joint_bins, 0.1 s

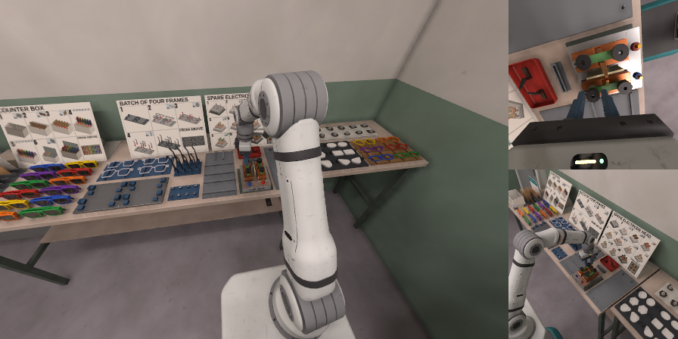R joints -8 27 97 0 56 -72, 597 73 93, -1 0 -100, -98 18 0, 30. Torso joints 405. Base. Camera 4 136 616, 70 -12 -70, -17 -99 0

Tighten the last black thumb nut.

128 128 128 127 128 86 70 128 128 128 128
